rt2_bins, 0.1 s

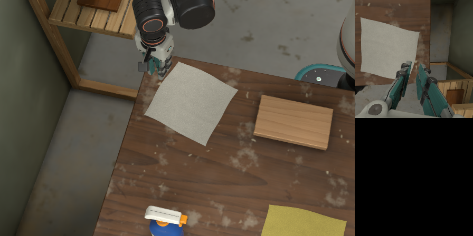R 367 -636 109, 0 0 -100, -28 -96 0, 21. Camera 1033 -345 1368, -38 -15 -91, -25 97 -5

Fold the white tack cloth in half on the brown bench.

0 129 129 123 128 128 128 211
